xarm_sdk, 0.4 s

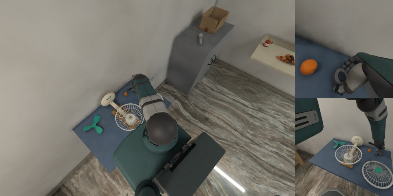R 641 -258 16, 0 0 -100, 90 -43 0, 55, tips 15 12 124, 21 83 126, 4 82 125. Base. Camera -10 128 1097, 38 -34 -86, -66 -75 0
arm.set_servo_cartesian([641.0, -257.9, 16.4, 180.0, 0.0, 64.7])
arm.set_gripper_position(489)
arm.move_thumb(14.9, 12.5, 124.3)
arm.move_index(20.8, 83.3, 125.7)
arm.move_middle(3.9, 82.1, 125.1)
base.move(0.0, 0.0, 0.0)

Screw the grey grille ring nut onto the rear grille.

arm.set_gripper_position(406)
arm.move_thumb(14.9, 13.9, 124.3)
arm.move_index(20.8, 75.3, 125.7)
arm.move_middle(4.9, 78.6, 125.2)
base.move(0.3, 0.0, 0.0)
